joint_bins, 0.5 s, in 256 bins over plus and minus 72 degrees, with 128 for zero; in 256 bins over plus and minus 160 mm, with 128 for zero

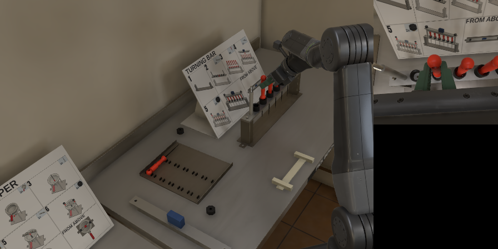R joints 5 37 67 41 50 114, 717 2 199, 53 45 -72, 65 -76 0, 16. Torso joints 405. Base. Camera -460 473 962, 80 -11 -59, -20 -98 -9

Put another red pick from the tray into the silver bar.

129 130 130 131 125 123 14 128 128 128 128
